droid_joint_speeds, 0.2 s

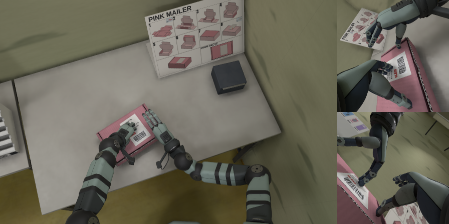R joints 47 41 96 97 -50 27 -136, 626 -146 914, 85 10 -52, 51 13 85, 81, tips 13 -4 104, 18 89 104, 4 89 105, -11 90 102. L joints 108 -4 37 62 13 -20 -54, 614 -42 883, 1 7 -100, -60 80 5, 81, tips 12 11 103, 18 -89 104, 4 -91 105, -11 -90 102. Torso joints 713. Base. Camera 258 -30 2143, 29 -15 -95, -46 -89 0

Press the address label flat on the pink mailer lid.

[0.00, 0.00, 0.00, 0.00, 0.00, 0.00, 0.00, 0.00, 0.000, 0.000, 0.000, 0.000, 0.000, 0.000, 0.000, 0.000, 0.000, 0.000, 0.000, 0.000, -0.17, -0.10, -0.07, -0.49, -0.04, -0.29, -0.06, 0.00, 0.000, 0.000, 0.000, 0.000, 0.000, 0.000, 0.000, 0.000, 0.000, 0.000, 0.000, 0.000, 0.000, 0.000, 0.000, 0.00]
